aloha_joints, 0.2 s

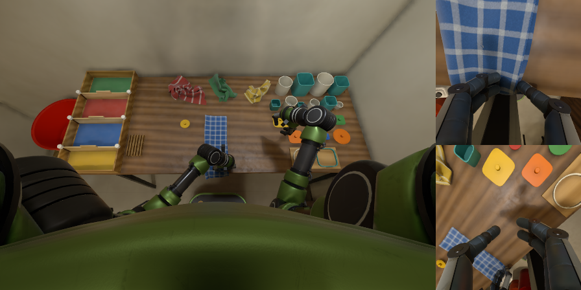R joints 22 -7 122 39 -87 120, 458 -289 183, 14 0 -99, -71 -70 -10, 26, tips 0 -22 146, 12 21 147, -12 21 147. L joints -40 -13 101 32 -65 122, 303 -29 18, 0 3 -100, 0 -100 -3, 27, tips 0 23 145, 12 -21 146, -12 -20 146. Torso joints 726. Base. Head 0 69. Camera 88 -1 905, 36 0 -93, 0 -100 0
[-0.696, -0.234, 1.766, 0.550, -1.131, 2.134, 0.21, 0.000, 0.023, 0.145, 0.012, -0.021, 0.146, -0.012, -0.020, 0.146, 0.376, -0.129, 2.123, 0.675, -1.526, 2.090, 0.21, 0.000, -0.022, 0.146, 0.012, 0.021, 0.147, -0.012, 0.021, 0.147, 0.726, 0.000, 0.000, 0.000, 0.000, 1.200]

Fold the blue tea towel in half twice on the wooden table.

[-0.705, -0.228, 1.758, 0.543, -1.128, 2.144, 0.16, 0.000, 0.018, 0.143, 0.012, -0.016, 0.145, -0.012, -0.015, 0.145, 0.376, -0.129, 2.124, 0.675, -1.526, 2.090, 0.21, 0.000, -0.022, 0.146, 0.012, 0.021, 0.147, -0.012, 0.021, 0.147, 0.726, 0.000, 0.000, 0.000, 0.000, 1.199]
